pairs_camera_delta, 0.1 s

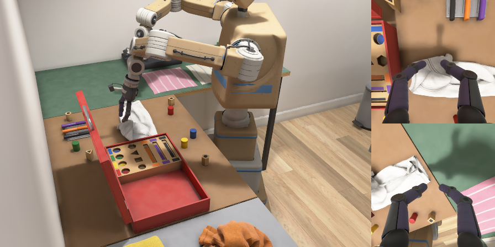R -237 -215 1755, -20 86 47, 20 -43 88, 24, tips 0 -21 146, 0 20 147. L -265 -29 1505, -29 86 42, -40 -51 76, 29, tips 0 24 146, 0 -22 146. Base. Camera 905, 1 -83 -55

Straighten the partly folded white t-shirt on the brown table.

R: position x=-8 y=+9 z=-7 rotation rx=-1.7 ry=+7.3 rz=+4.4 grip=-1 thumb thumb_x=+0 thumb_y=+0 thumb_z=+0 index index_x=+0 index_y=+0 index_z=+0 | L: position x=-3 y=-2 z=+4 rotation rx=+0.2 ry=+0.8 rz=+0.2 grip=+1 thumb thumb_x=+0 thumb_y=+0 thumb_z=+0 index index_x=+0 index_y=+0 index_z=+0 | base forward=+0 left=+0 turn_left=+0.0
